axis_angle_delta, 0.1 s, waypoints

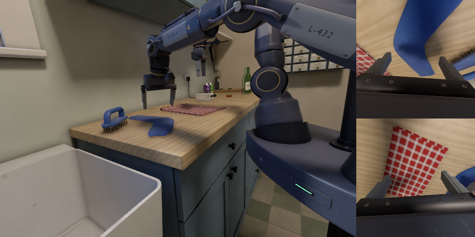R 197 -540 1117, 0 0 -100, 51 86 0, 110. L 444 -360 1007, 10 -38 -92, 97 24 0, 105. Camera 473 313 1095, -15 -96 -23, -98 17 -8

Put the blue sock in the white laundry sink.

right position: 0.0 0.0 0.0
left position: -0.9 -2.4 -4.5; rotation: 0.91 0.28 -0.31 4.1
